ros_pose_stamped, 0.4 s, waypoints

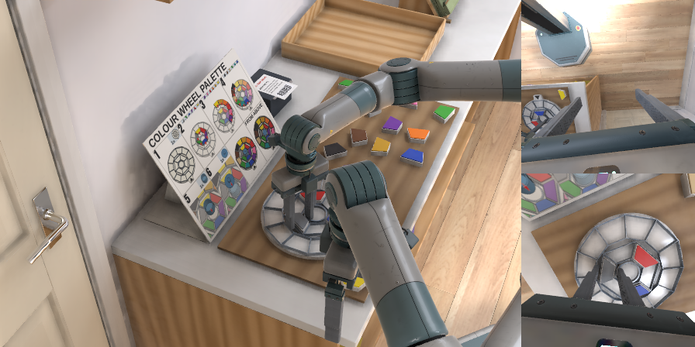R 630 40 45, 0 0 -100, -56 -83 0, 44. L 404 447 333, 0 0 -100, 0 100 0, 128. Base. Camera 236 1160 1302, 29 -67 -68, -93 -38 -3
right_pose: {position: {x: 0.6297, y: 0.0396, z: 0.0452}, orientation: {x: -0.956, y: 0.293, z: 0.001, w: 0.001}}
right_gripper: {position: 0.0440}
left_pose: {position: {x: 0.4039, y: 0.4469, z: 0.3334}, orientation: {x: 0.001, y: -1.000, z: 0.000, w: 0.001}}
left_gripper: {position: 0.1280}
base: {forward: 0.0000, left: 0.0000, turn_left: 0.000}

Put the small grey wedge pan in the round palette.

right_pose: {position: {x: 0.6301, y: 0.0393, z: 0.0461}, orientation: {x: -0.956, y: 0.293, z: 0.001, w: 0.002}}
right_gripper: {position: 0.0434}
left_pose: {position: {x: 0.4043, y: 0.4469, z: 0.3334}, orientation: {x: 0.001, y: -1.000, z: 0.000, w: 0.001}}
